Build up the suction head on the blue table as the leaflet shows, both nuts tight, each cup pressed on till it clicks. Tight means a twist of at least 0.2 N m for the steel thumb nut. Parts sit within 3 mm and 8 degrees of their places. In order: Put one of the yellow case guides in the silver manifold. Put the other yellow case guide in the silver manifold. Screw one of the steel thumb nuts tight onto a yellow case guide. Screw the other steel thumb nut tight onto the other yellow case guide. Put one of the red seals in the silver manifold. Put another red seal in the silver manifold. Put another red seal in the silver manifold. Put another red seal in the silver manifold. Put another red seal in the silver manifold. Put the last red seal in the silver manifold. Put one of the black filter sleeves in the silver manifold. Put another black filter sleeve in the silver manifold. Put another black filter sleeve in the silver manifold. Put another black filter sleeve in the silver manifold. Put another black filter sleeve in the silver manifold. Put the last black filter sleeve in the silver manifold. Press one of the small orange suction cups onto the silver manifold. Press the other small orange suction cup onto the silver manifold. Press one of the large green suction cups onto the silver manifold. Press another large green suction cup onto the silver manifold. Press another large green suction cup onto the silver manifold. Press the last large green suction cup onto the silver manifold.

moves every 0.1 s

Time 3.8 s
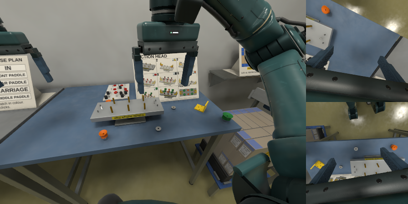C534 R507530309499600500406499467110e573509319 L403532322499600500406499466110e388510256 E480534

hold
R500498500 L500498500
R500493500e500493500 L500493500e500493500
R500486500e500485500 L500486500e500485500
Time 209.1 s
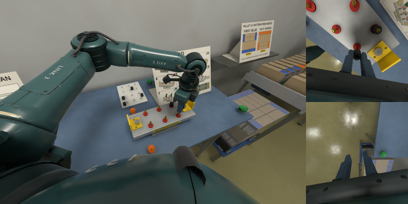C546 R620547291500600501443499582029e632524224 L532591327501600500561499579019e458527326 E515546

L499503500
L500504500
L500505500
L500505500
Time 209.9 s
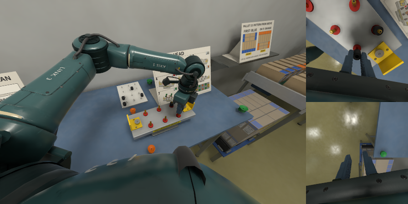C546 R620547291500600501443499582029e632524224 L532594327501600500561499579019e458529326 E515546

L500513500
L500514500
L500511500
L500507500
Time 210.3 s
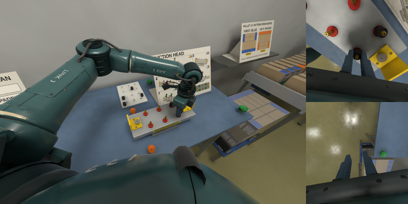C546 R620547291500600501443499582029e632524224 L532599327501600500561499579019e458531326 E515546

L500503500500500500515
L500501500500500500510
hold
hold
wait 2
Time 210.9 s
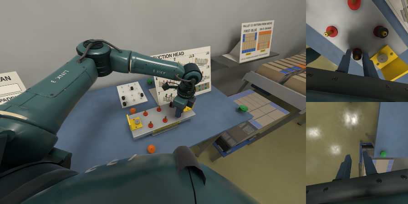C546 R620547291500600501443499582029e632524224 L532600327501600500561499579029e458532326 E515546

L499489500500501500500
L495477502500503500500
L481474508500508500500e479482500
L465479515500512500506e464486501
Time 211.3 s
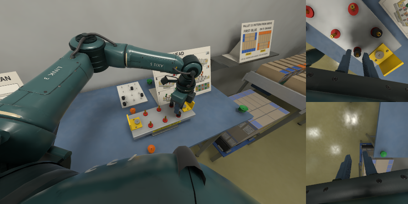C546 R620547291500600501443499582029e632524224 L528592328501600500566499575029e454527326 E515546

L454486519500514500500
L450493520500515500500
L449499521500515500497
L449503522500515500500
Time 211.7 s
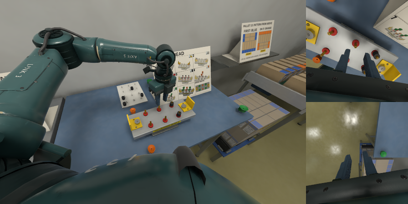C546 R620547291500600501443499582029e632524224 L507588337502600500581499559033e433526325 E515546

L449507521500515501500
L449509521500515501500
L449511521500515500500
L448514521500515500500e465506485
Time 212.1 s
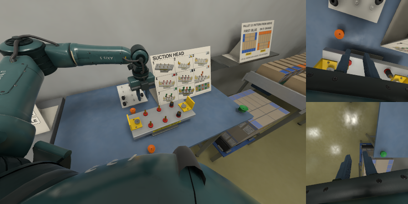C546 R620547291500600501443499582029e632524224 L484592347502600500592499539032e414530320 E515546

L450516521500515501500
L452518521501515501500
L455522519500515500500
L458525517500515500500
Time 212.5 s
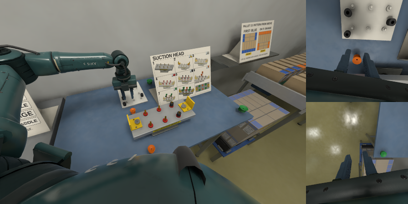C546 R620547291500600501443499582029e632524224 L465599355501600500598499520032e402534314 E515546

L471524513501511500500
L484521507500508500500
L494512503
hold
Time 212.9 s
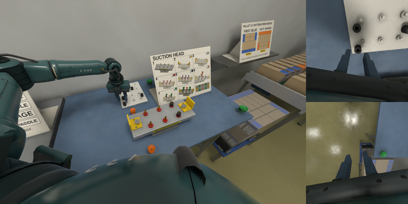C546 R620547291500600501443499582029e632524224 L454609360501600499600499504032e399537312 E515546

hold
hold
hold
L501508500
L501516500
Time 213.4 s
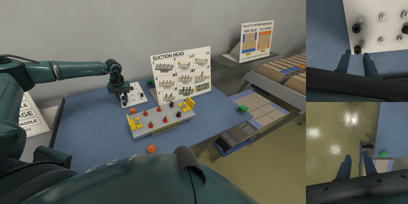C546 R620547291500600501443499582029e632524224 L455612360501600499600499504032e399538312 E515546

L501517500
L500513501
L500508501
L500503500
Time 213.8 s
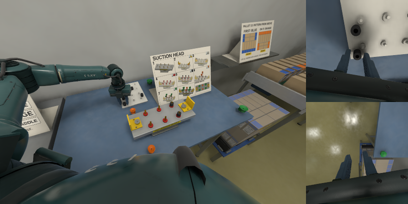C546 R620547291500600501443499582029e632524224 L455616360501600499600499504032e400540313 E515546

hold
L500500500501500500468
hold
hold
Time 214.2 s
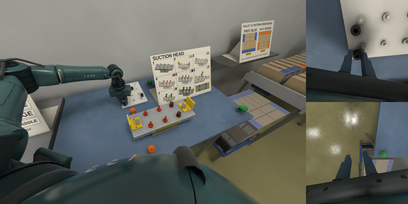C546 R620547291500600501443499582029e632524224 L455616360501600500600499504018e400540313 E515546

hold
hold
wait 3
L500492500
L502481499
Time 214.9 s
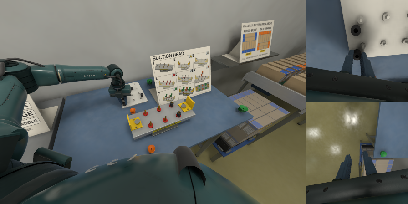C546 R620547291500600501443499582029e632524224 L455616360501600500600499504018e400540312 E515546

Re500500500 L507470496e500486500
L514463494
L523463490
L531466486
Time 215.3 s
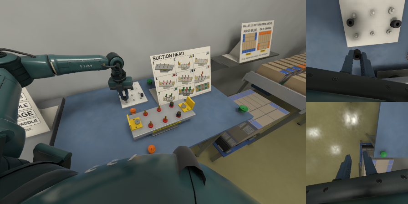C546 R620547291500600501443499582029e632524224 L459602358501600500600499504018e401533313 E515546

L537472483
L541477483
L543481482
L544484481e531488514
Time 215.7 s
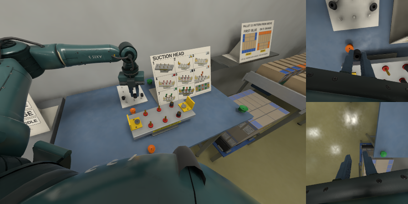C546 R620547291500600501443499582029e632524224 L479589349501600500600499504018e410529318 E515546

L545488479e533488513
L545491480
L545497481
L543502483
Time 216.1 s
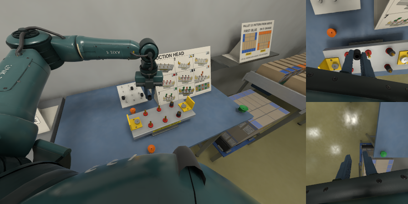C546 R620547291500600501443499582029e632524224 L498585341501600500600499504018e425525324 E515546

L531507487
L517511493500500500500
L507512498
L502509500
